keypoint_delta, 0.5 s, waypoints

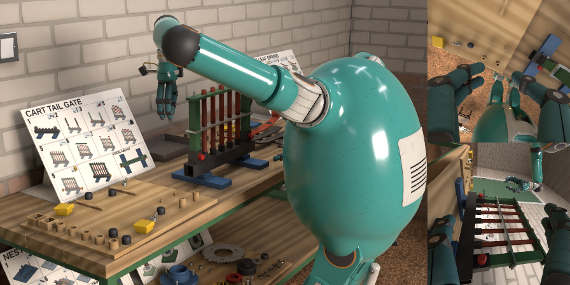R 232 561 1999, -75 -21 -62, 28 -96 -2, 126, tips 0 -75 146, 12 74 147, -12 74 147. L -128 399 1701, 0 100 0, 21 0 98, 39, tips 0 28 144, 12 -28 146, -12 -30 146. Base. Camera 1523, 0 28 96, 100 1 0

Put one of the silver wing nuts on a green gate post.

R500500500t500500500i500500500m500500500 L489543452479499497522499505t500498500i500504499m500503500
